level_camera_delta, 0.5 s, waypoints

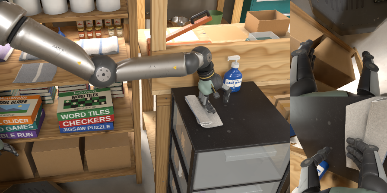R 278 660 878, 40 91 7, -90 40 -15, 43, tips 0 -32 145, 23 29 146, 0 29 146, -23 29 146. L -790 1134 1027, 5 100 8, -76 9 -64, 126, tips 0 75 145, 23 -74 147, 0 -74 147, -23 -74 147. Camera 1571, -1 58 82, 100 1 0

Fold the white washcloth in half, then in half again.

R465505496500501500502t500501500i500502501m500502500r500502501 L500500500
